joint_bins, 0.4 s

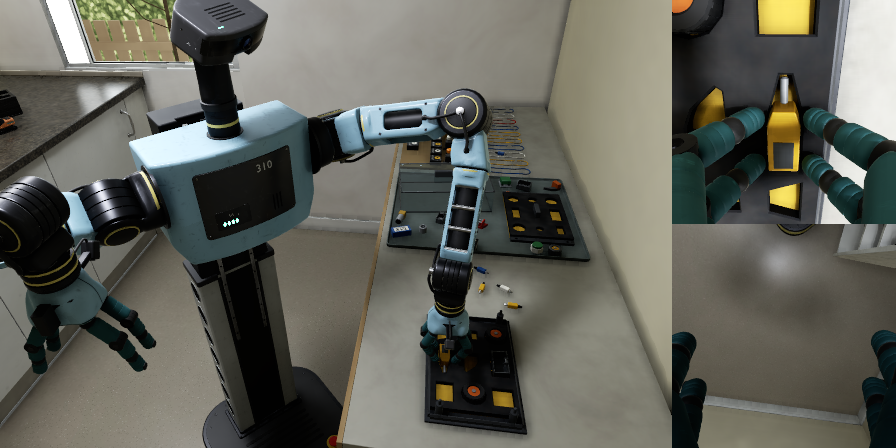R joints 146 84 -113 124 114 -113 -11, 328 -334 389, 0 0 -100, 57 82 0, 112, tips 19 -66 131, 19 66 131, -19 66 131, -19 -66 131. L joints -66 143 21 109 -85 34 -78, 409 269 34, 1 1 -100, -70 -72 -1, 24, tips 19 20 130, 19 -21 131, -19 -21 131, -19 21 130. Torso joints 750. Base. Camera 874 -287 881, -69 44 -58, 57 82 -5

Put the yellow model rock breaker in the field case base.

128 128 128 128 128 128 128 255 128 128 128 128 128 128 128 128 128 128 128 128 134 125 128 133 129 132 127 58 128 129 128 128 128 128 128 128 128 128 127 128 128 128 128 128
